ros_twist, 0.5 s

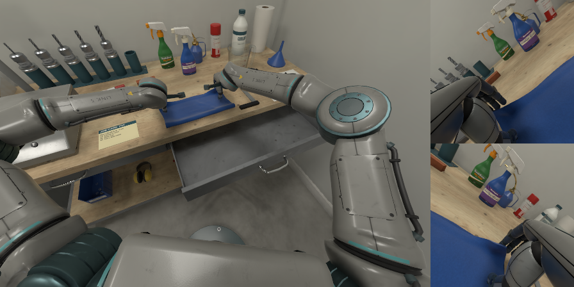R 733 55 189, 26 7 -96, 92 28 27, 46, tips 15 17 122, 21 78 123, 4 78 123, -12 78 120, -27 80 107. L 613 289 191, 23 13 -96, -85 -46 -27, 45, tips 15 -17 122, 21 -78 123, 4 -78 123, -12 -78 119, -28 -80 107. Camera 122 7 610, 58 6 -81, 10 -100 0

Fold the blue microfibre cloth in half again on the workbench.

right_twist: {linear: {x: 0.041, y: 0.023, z: 0.057}, angular: {x: 0.03, y: -0.17, z: 0.00}}
right_gripper: {position: 0.045}
right_thumb: {thumb_x: 0.000, thumb_y: 0.000, thumb_z: 0.000}
right_index: {index_x: 0.000, index_y: 0.000, index_z: 0.000}
right_middle: {middle_x: 0.000, middle_y: 0.000, middle_z: 0.000}
right_ring: {ring_x: 0.000, ring_y: 0.000, ring_z: 0.000}
right_little: {little_x: 0.000, little_y: 0.000, little_z: 0.000}
left_twist: {linear: {x: 0.043, y: 0.025, z: 0.058}, angular: {x: 0.07, y: -0.15, z: 0.01}}
left_gripper: {position: 0.045}
left_thumb: {thumb_x: 0.000, thumb_y: 0.000, thumb_z: 0.000}
left_index: {index_x: 0.000, index_y: 0.000, index_z: 0.000}
left_middle: {middle_x: 0.000, middle_y: 0.000, middle_z: 0.000}
left_ring: {ring_x: 0.000, ring_y: 0.000, ring_z: 0.000}
left_little: {little_x: 0.000, little_y: 0.000, little_z: 0.000}
